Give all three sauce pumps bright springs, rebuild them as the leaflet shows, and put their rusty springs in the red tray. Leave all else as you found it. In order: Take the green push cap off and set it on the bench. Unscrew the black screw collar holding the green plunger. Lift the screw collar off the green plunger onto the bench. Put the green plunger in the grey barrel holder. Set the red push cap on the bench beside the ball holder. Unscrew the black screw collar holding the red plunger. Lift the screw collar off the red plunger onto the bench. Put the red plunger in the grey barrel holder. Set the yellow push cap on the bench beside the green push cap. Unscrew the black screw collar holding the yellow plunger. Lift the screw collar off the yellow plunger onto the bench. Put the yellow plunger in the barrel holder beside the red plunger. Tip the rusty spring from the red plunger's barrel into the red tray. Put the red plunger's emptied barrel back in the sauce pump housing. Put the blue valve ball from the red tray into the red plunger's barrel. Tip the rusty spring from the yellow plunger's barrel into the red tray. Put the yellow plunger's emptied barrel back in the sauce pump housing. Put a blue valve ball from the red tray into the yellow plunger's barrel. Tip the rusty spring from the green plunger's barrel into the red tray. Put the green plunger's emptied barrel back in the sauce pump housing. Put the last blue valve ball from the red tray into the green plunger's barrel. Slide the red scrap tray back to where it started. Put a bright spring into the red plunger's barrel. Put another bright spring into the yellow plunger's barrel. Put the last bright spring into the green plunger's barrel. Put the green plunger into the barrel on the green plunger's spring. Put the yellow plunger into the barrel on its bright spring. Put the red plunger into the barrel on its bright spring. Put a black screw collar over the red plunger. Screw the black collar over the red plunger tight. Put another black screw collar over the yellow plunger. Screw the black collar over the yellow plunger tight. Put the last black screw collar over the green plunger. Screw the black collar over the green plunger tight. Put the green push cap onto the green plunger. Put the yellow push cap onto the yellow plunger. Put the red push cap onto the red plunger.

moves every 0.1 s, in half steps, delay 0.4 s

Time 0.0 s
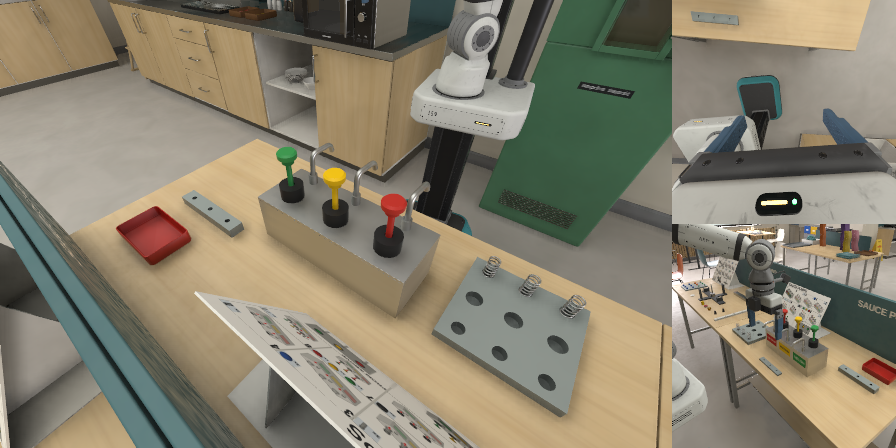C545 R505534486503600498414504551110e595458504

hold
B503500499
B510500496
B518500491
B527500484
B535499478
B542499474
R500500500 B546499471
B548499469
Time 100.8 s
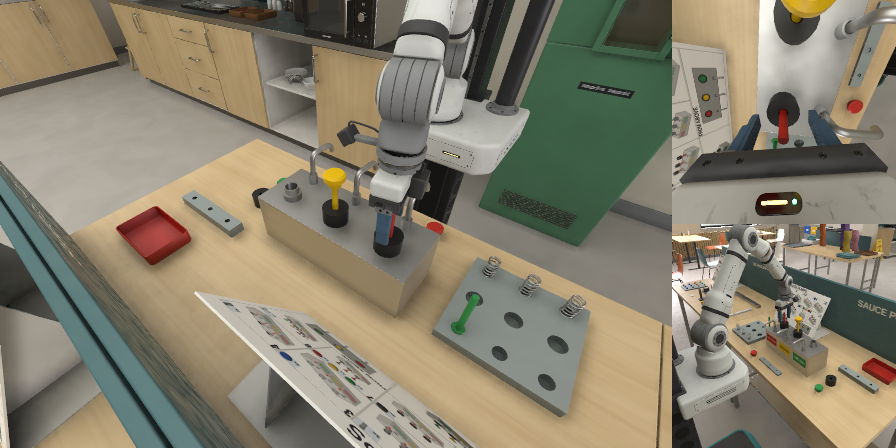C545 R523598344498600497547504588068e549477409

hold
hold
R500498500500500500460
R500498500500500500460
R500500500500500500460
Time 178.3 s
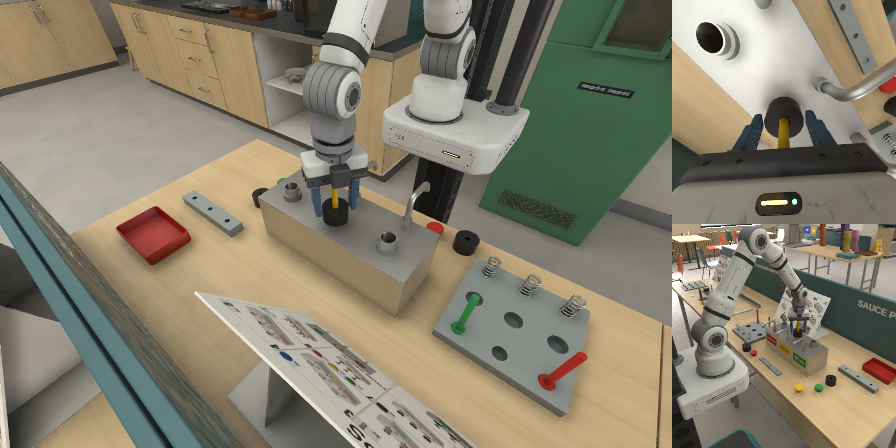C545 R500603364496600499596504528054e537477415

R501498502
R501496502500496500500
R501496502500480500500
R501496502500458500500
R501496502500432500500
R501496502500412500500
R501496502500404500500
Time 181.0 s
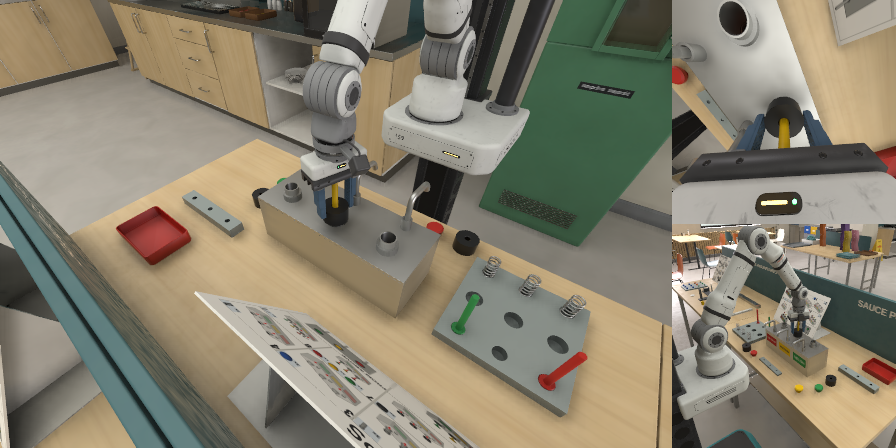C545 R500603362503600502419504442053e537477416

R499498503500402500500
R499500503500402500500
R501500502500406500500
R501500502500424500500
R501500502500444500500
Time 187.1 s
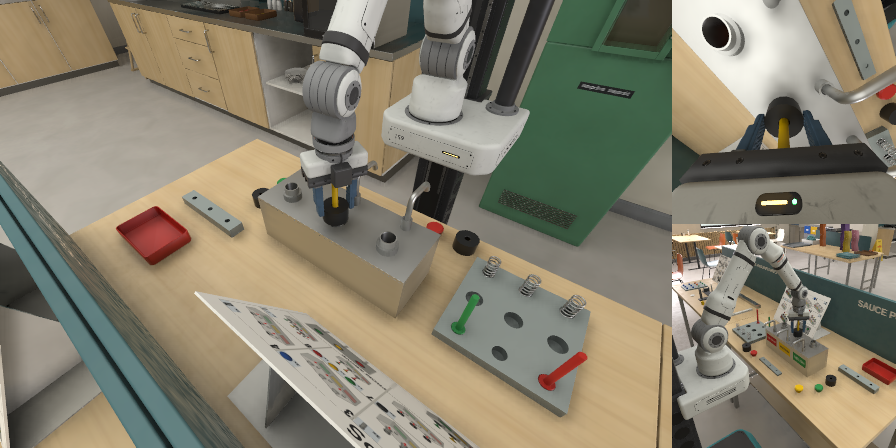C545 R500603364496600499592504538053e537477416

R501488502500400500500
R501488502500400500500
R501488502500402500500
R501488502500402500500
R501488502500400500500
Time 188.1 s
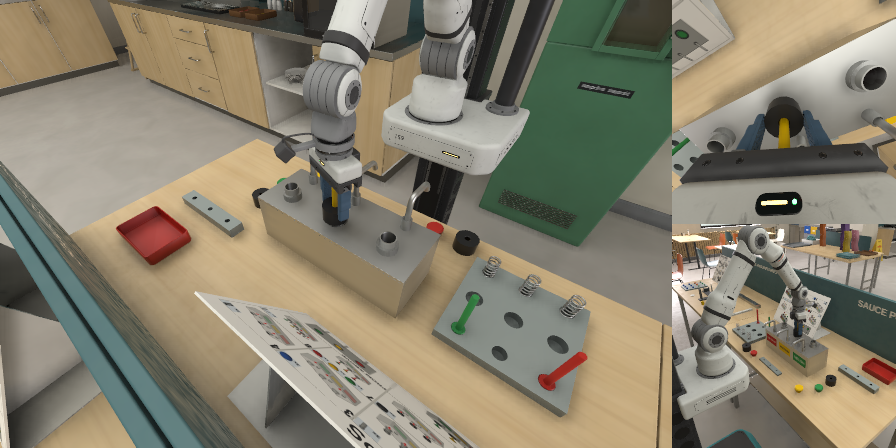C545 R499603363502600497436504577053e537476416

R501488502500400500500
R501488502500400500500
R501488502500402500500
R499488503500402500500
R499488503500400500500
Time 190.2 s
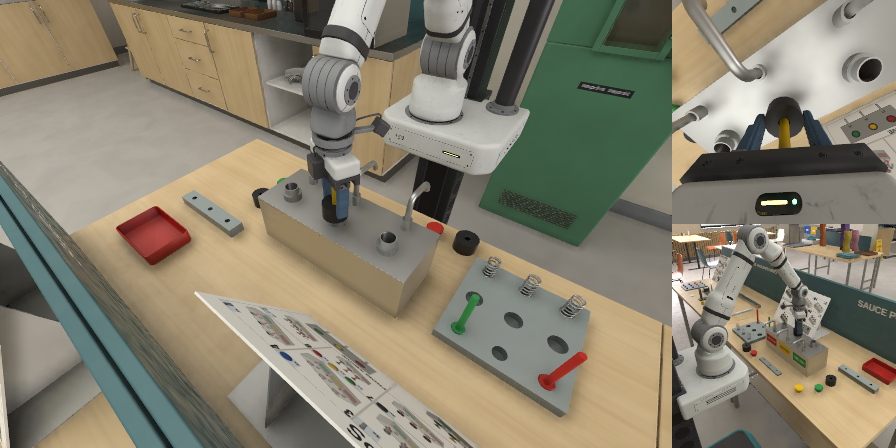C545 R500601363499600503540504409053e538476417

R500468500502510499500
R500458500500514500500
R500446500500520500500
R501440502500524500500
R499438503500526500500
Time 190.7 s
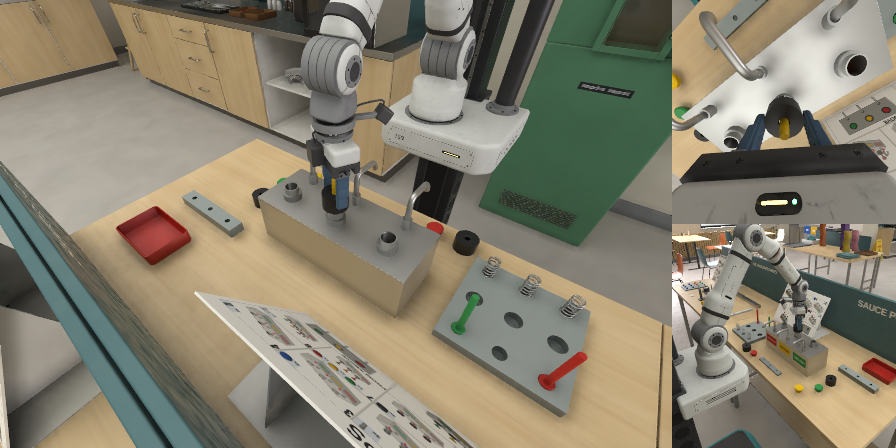C545 R500594363499600504535504406053e540473420

R496438506500528500500
R494442510500526500500
R489452523500526500500
R485466541502524499500
R477484567502524499500
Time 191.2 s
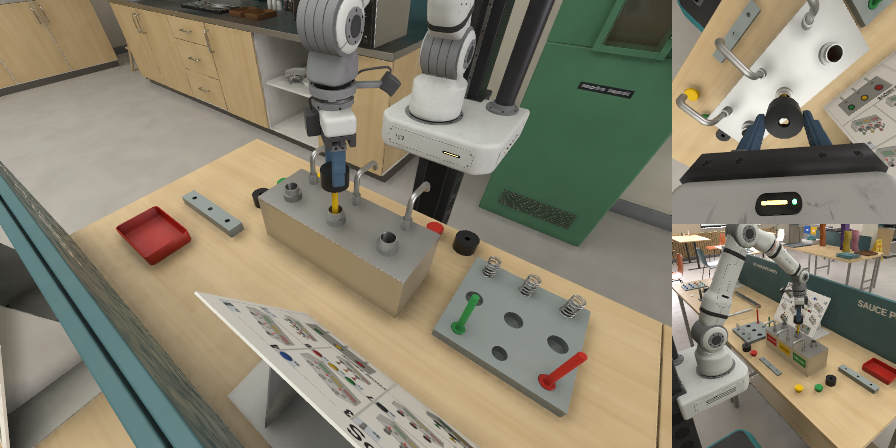C545 R500578363500600504514504401053e545468428

R468496585500524500500
R464500594500524500500
R464500594501524502500
R464500594503524501500
R464500594502524499500
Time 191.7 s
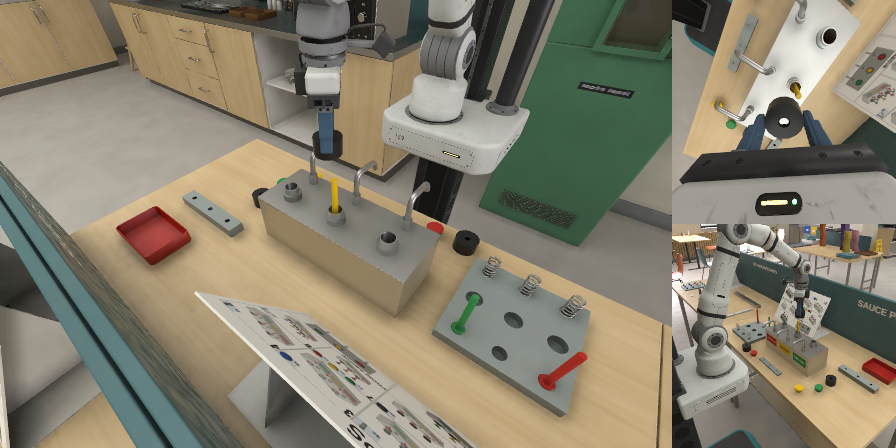C545 R496569375501600504490504401053e548464438

R463498592500524500500
R463498592501524502500
R462498595503524501500
R462498595503524501500
R459498594501524502500
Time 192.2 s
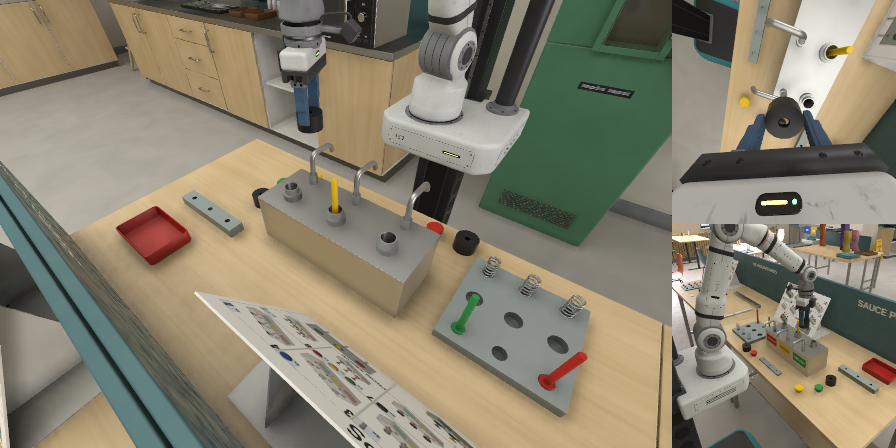C545 R485569400502600503468504405053e549461448

R459498594500524500500
R461500593502522499500
R462504590503524501500
R467510586503524501500
R471516577502524499500
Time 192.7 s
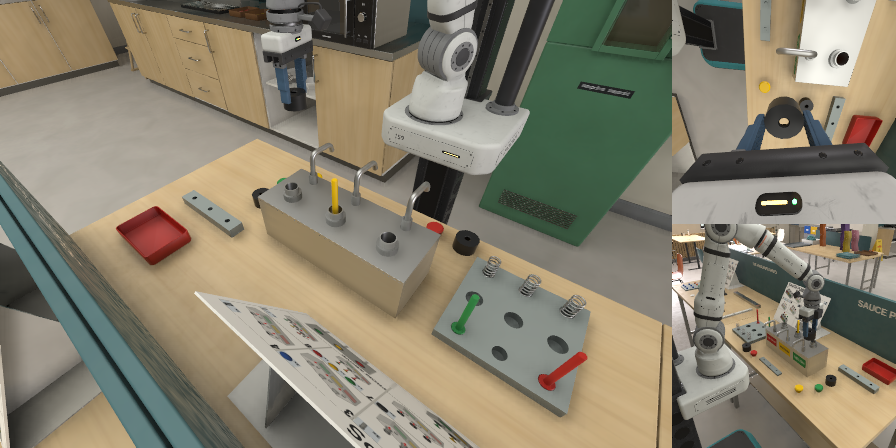C545 R476569423502600503449503414053e548461454

R474528564500526500500
R478544551501528502500
R486562534503528501500
R490576521501528502500
R495590512500530500500
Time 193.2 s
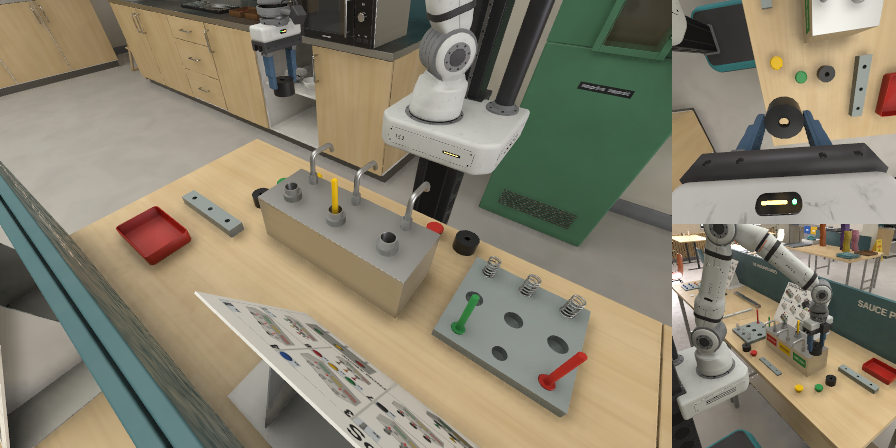C545 R467571446504600502431504428053e543462459

R498598505500532500500
R498600501500532500500
R500598500500530500500
R502596499501530502500
R502596499501530502500
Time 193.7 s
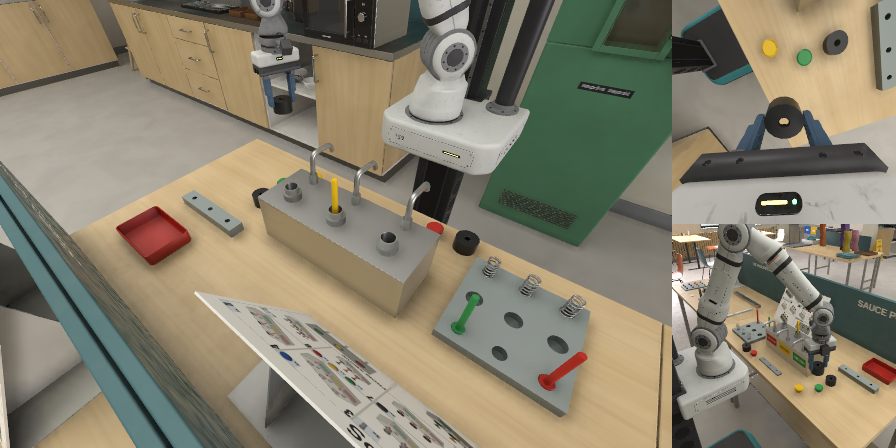C545 R463592455504600501412504452053e526468461

R502592499500528500500
R500582500500526500500
R500560500500518500500
R500538500501510502500
R500524500
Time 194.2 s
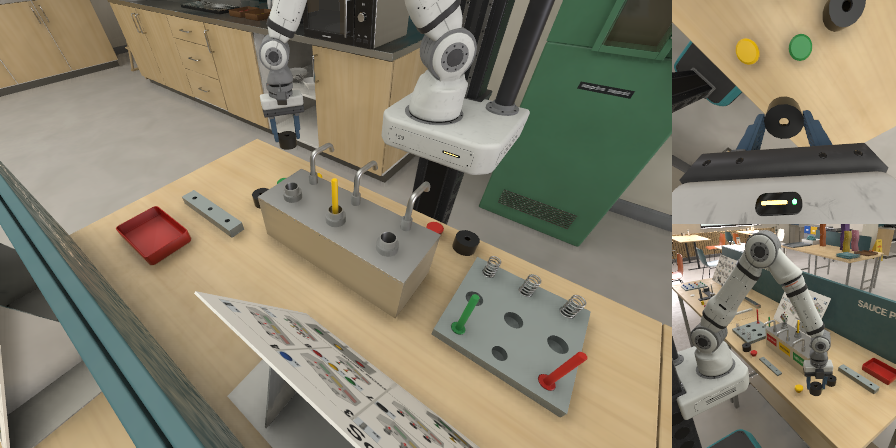C545 R463619455504600501402504479053e507481459

R502520499
R500518500
R501518502
R501510502
hold
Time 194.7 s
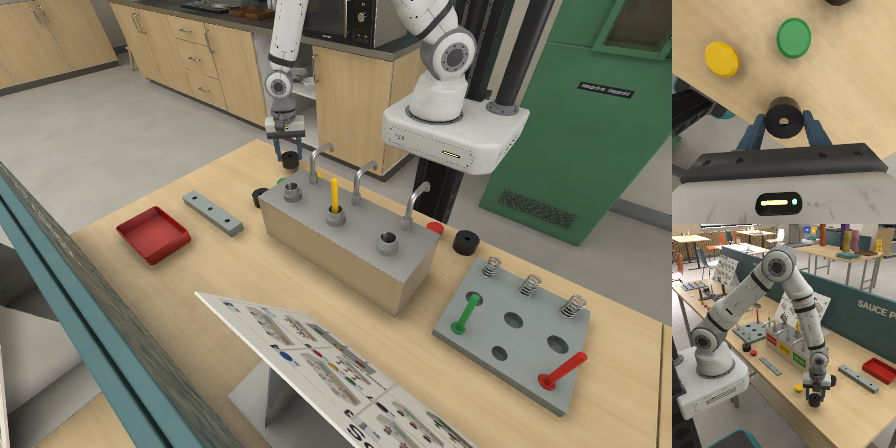C545 R463632455504600501400504491053e499488458

hold
R500500500499500498515
R500500500
hold
hold
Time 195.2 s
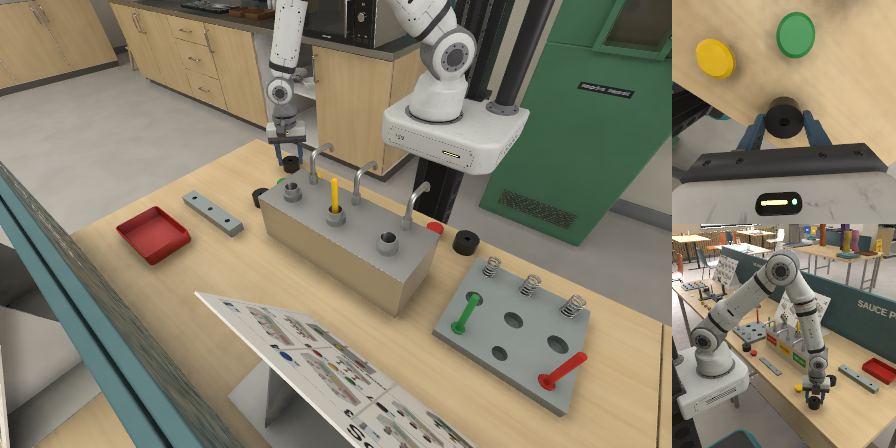C545 R463635455504600501400504491053e498490458

hold
hold
R500482500
R500462500501502502468
R499444498501504502500
R499434498500506500500
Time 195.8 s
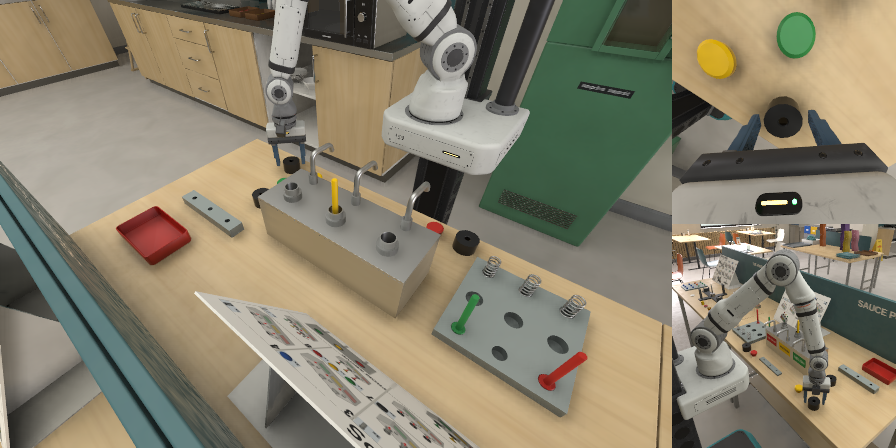C545 R463635455504600500401504491068e498490458

R500420500499512498500
R504410503499518498500
R505404502500522500500
R505404502500522500500
R503404501500520500500
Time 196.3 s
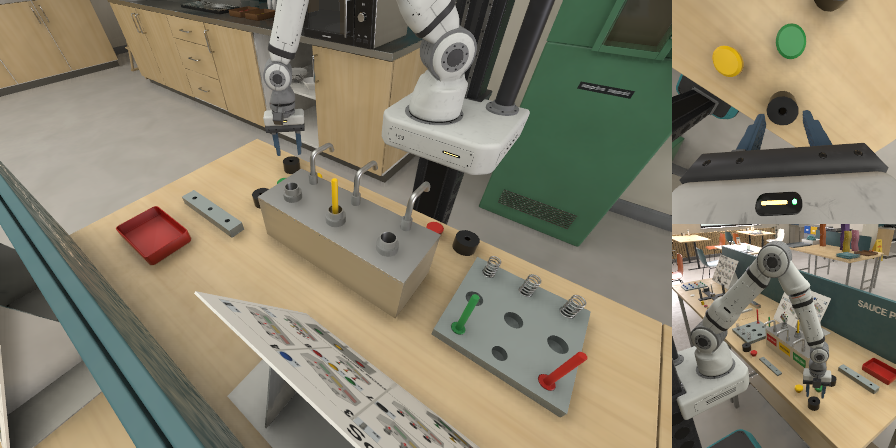C545 R462622455504600500400504495044e509479459

R499404498500520500500
R499410494499520498500
R501420488499520498500
R505434475500518500500
R512446461500516500500
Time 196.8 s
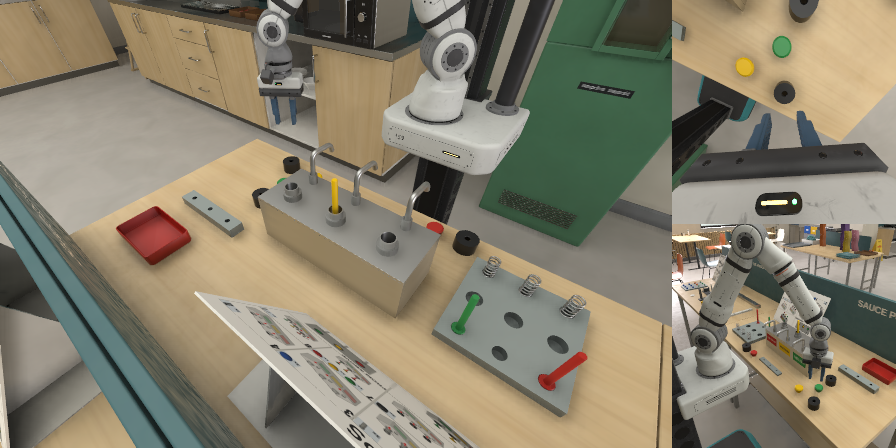C545 R463596455503600499401503514036e528467461

R520460446500514500500
R526472436500514500500
R532486424499512498500
R533496414499510498500
R534502410500510500500
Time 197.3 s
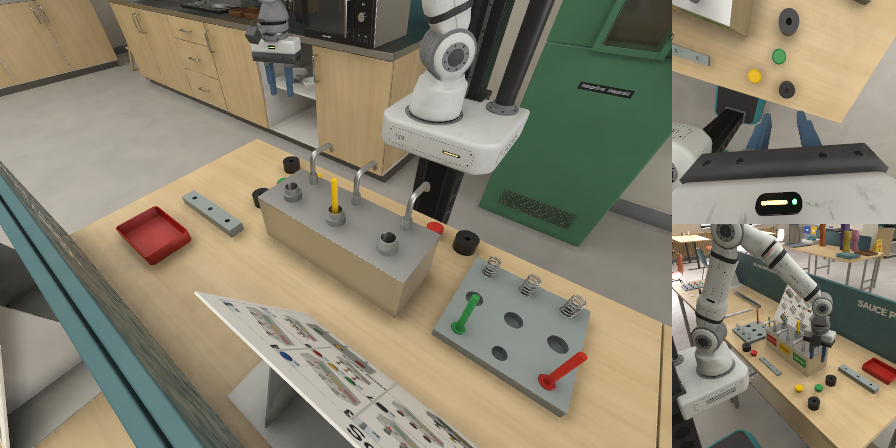C545 R465577449503600498405503531036e541462459

R534504410500512500500
R534500412497512499500
R534498412497510499500
R536498411500510500500
R538500410500510500500
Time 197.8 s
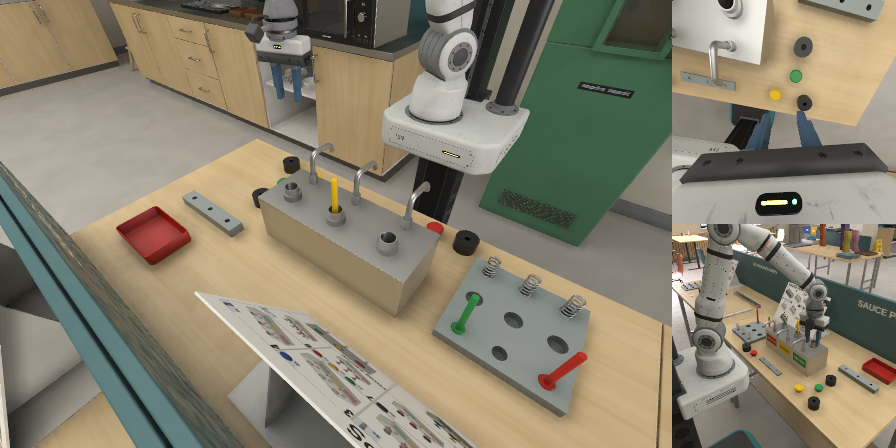C545 R474574427503600499409503541036e545461453

R535502409497510499500
R533500408497512499500
R532500406500512500500
R536500406500510500500
R535500409497510499500
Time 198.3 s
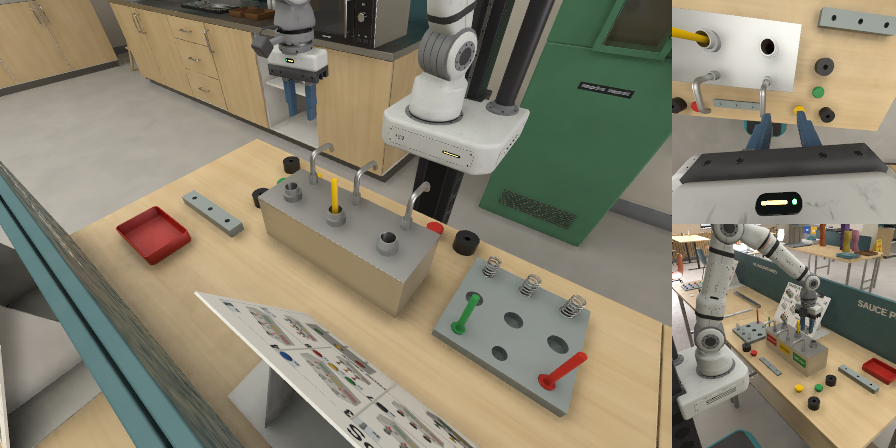C545 R483574402503600499414503550036e546462445

R534500412497510499500
R534506416499510498500
R532512424500510500500
R523522446
R513534471497502499500
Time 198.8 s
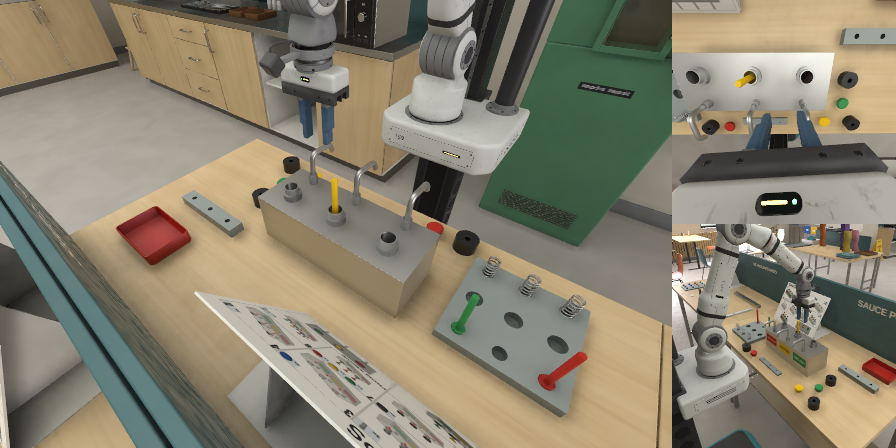C545 R493574377503600498419503559036e546465434

R505548488497502499500
R500554496
R500550500
R501540502
R501530502
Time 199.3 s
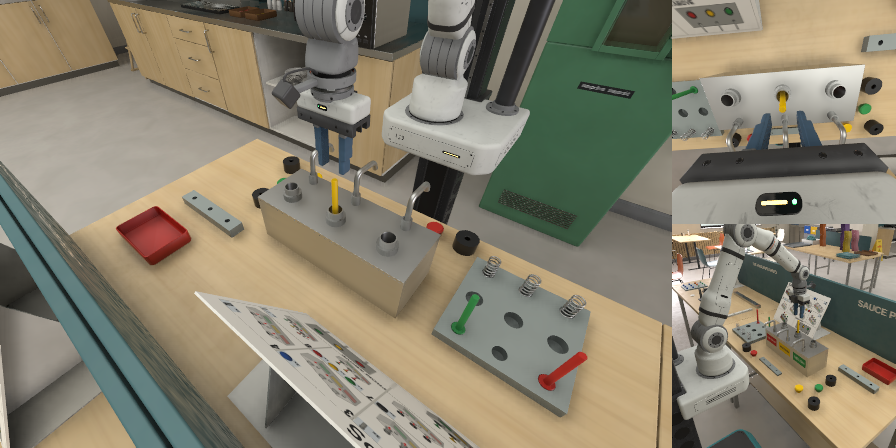C545 R499580363503600498423504564036e544470425

R501524502
R501516502
hold
hold
hold
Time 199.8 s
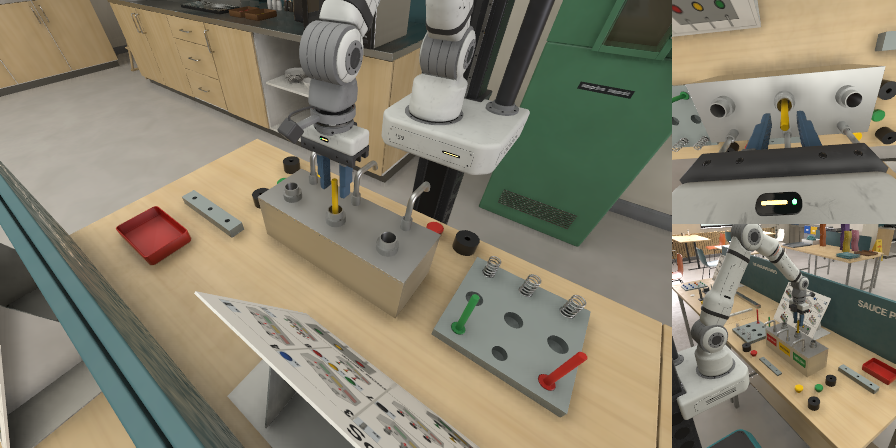C545 R499591363503600497423504564036e541472421

hold
R497500499500500500464
hold
hold
hold
hold
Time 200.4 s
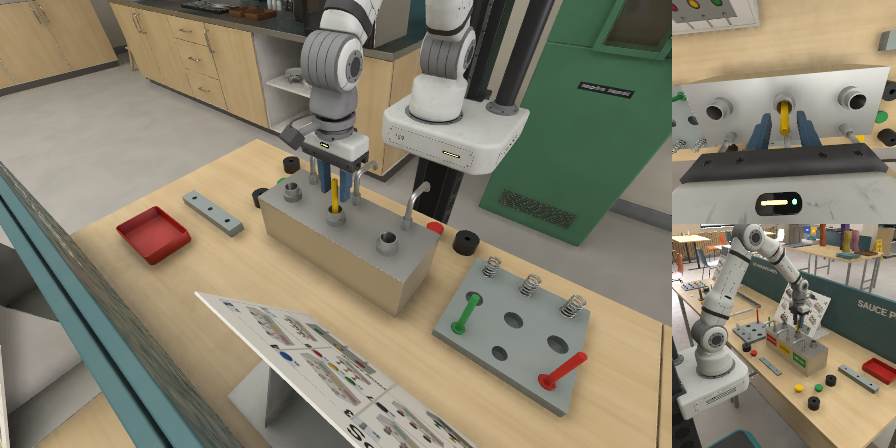C545 R499593363503600497423504564036e540473420

hold
R500496500
R501482502
R501468502
R501458502
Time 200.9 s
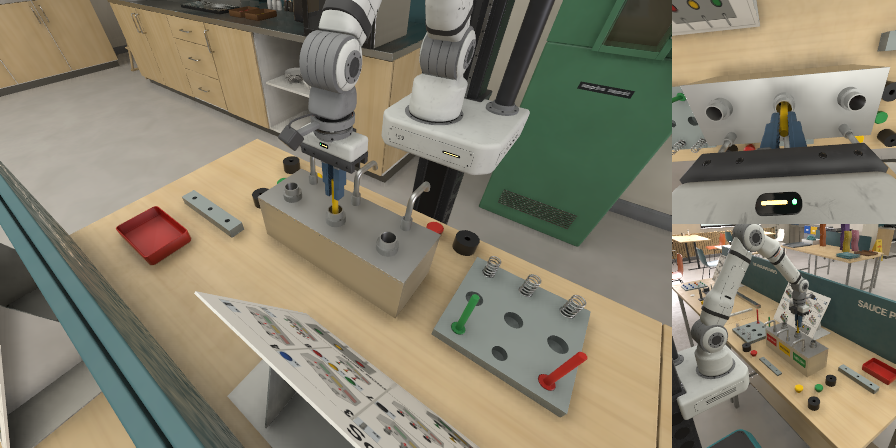C545 R499593363503600497423504564011e540473420

R500456500
R500456500
R501456502
R502448499
R504442496
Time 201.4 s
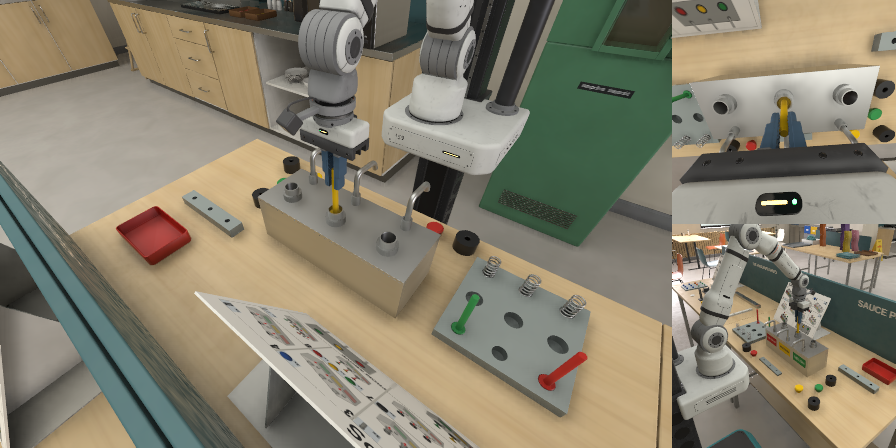C545 R499586363503600497423504564011e542471423

R522452480
R542472464
R558490451
R567502447
R572504442
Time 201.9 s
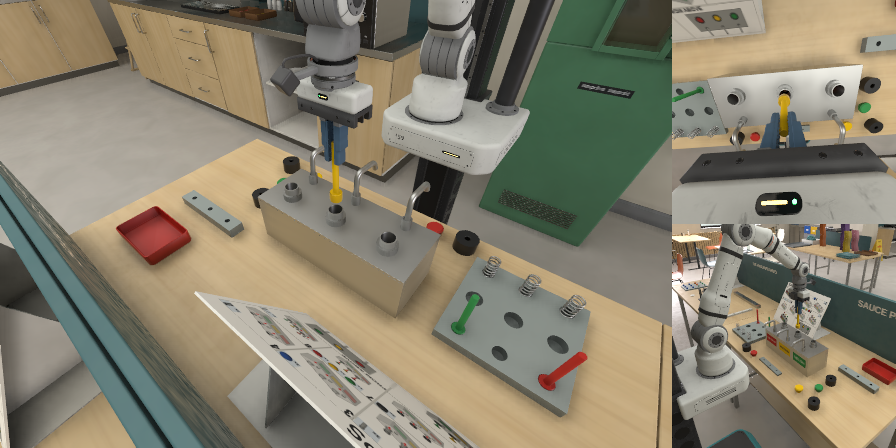C545 R500573362503600497423504564011e546467428

R575504439
R575506439
R575504439
R574504441
R575504439
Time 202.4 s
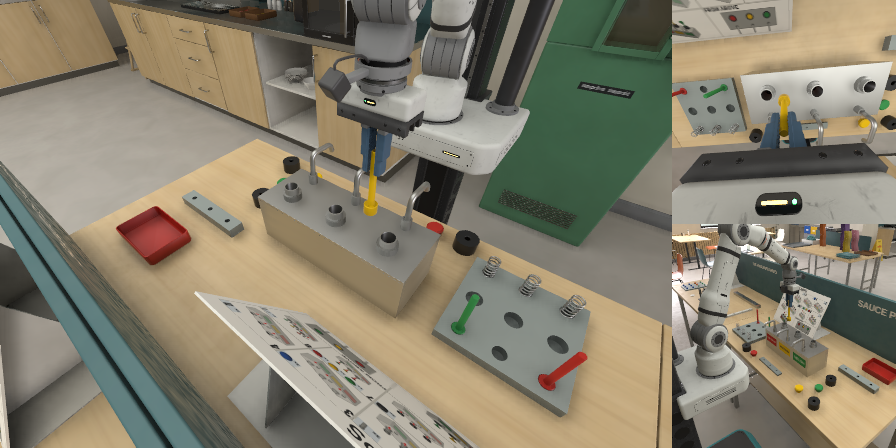C545 R517571348502600497423503564011e552468424

R575506439
R572506438
R572506438
R575506439
R575506439
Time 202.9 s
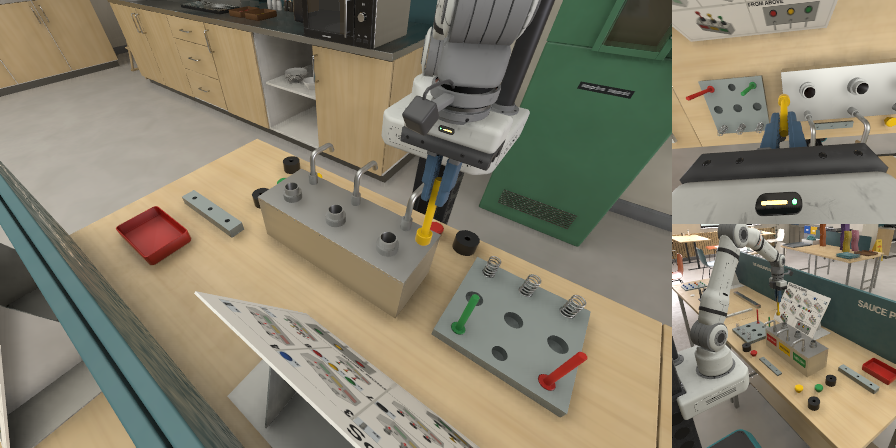C545 R539573330502600498423503564011e559473411

R573508440
R568514444
R563522451
R548540463
R532560475
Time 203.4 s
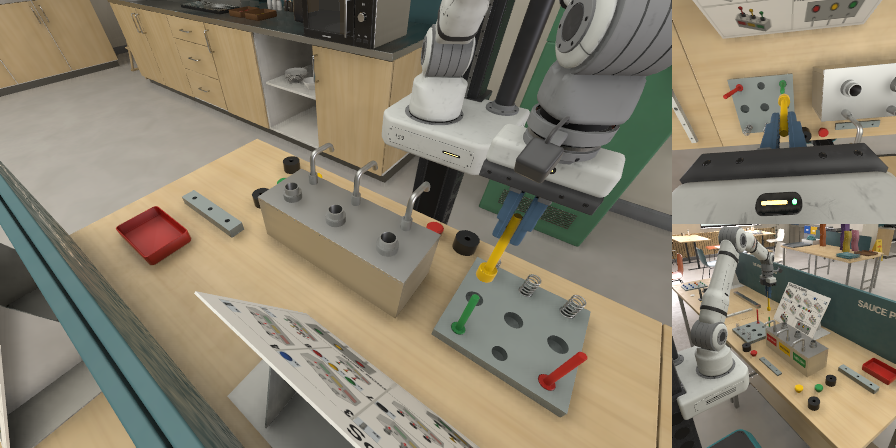C545 R559574313502600497423504564011e566481399

R516578488
R504586496
R501588502
R499582503
R500564500
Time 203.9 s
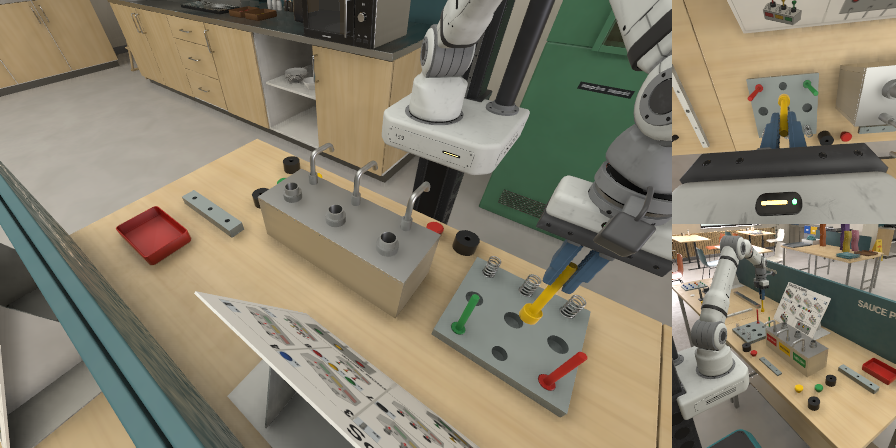C545 R570588304503600497423504564011e571491389

R500546500
R501534502
R501526502
R500514500
hold
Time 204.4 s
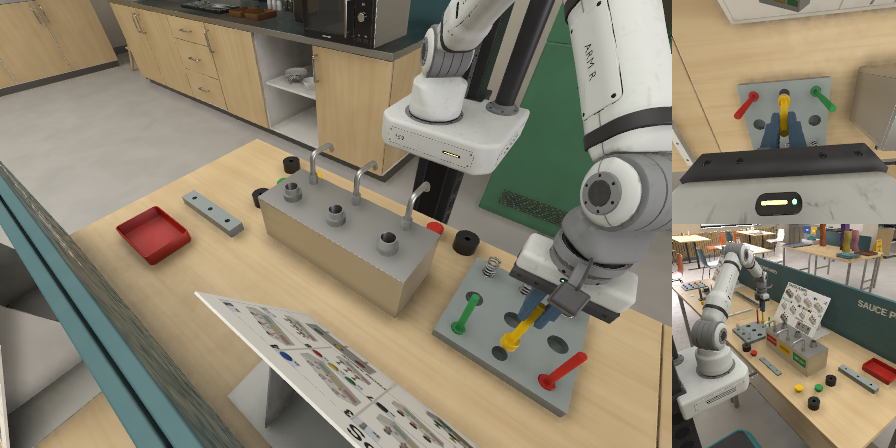C545 R570607304503600497423504564011e571499383

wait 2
R499500498
R496504497
R495506498
R496508500
R498508501
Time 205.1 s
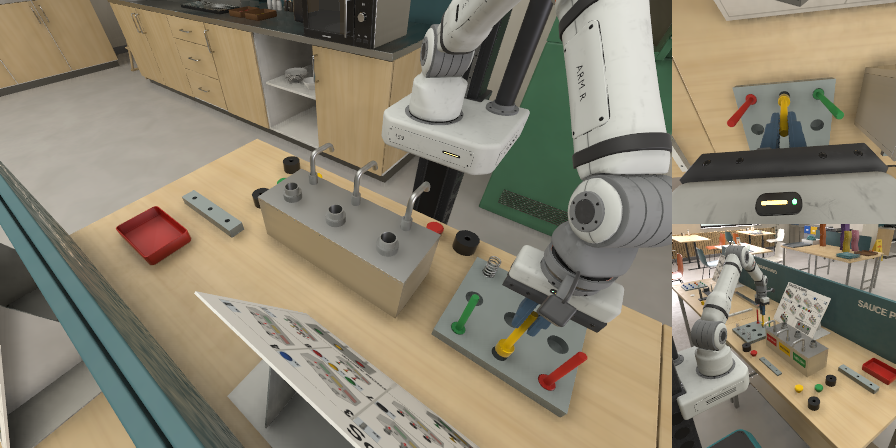C545 R571611304503600497423504564011e571500382

R500508500
R500508500
R500508500
hold
hold
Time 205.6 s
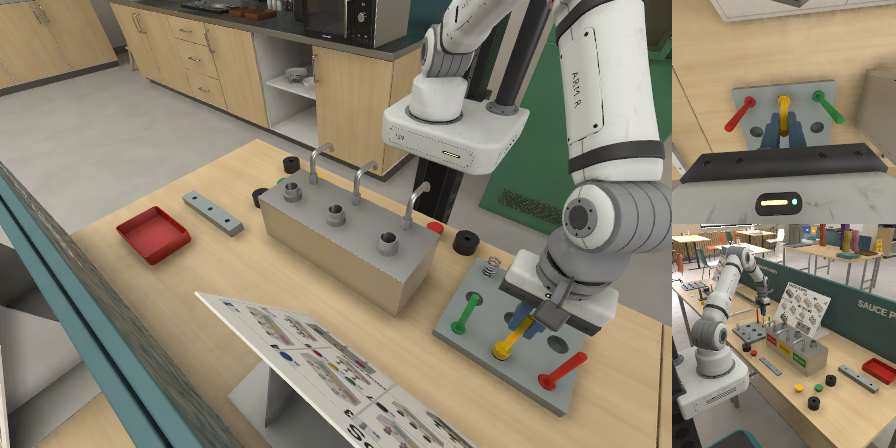C545 R570613303503600497423504564011e571502381

R500500500
hold
R500502500
R500506500
R500510500
R500510500
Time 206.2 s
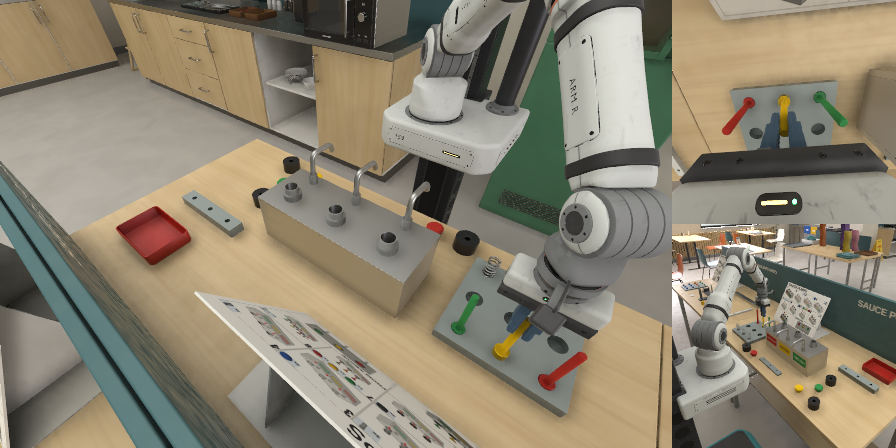C545 R570614303503600497423504564011e571502380

R500510500
hold
hold
hold
R500500500500500500525
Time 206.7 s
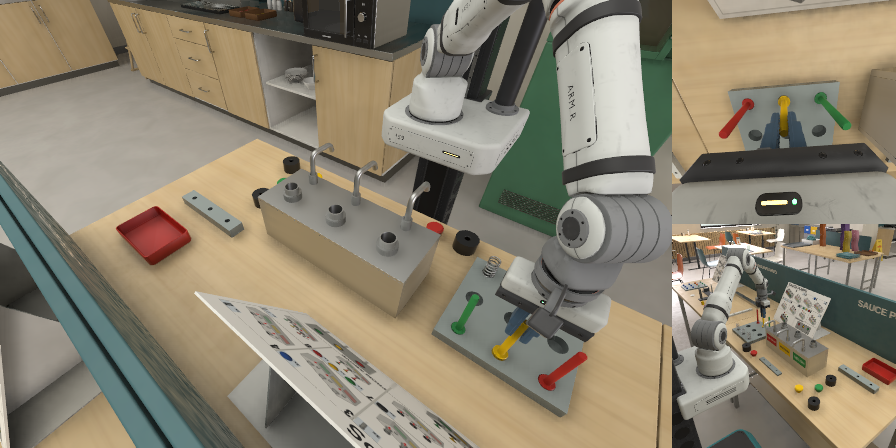C545 R570617303503600497423504564011e571504379

hold
hold
R500498500
hold
hold
hold
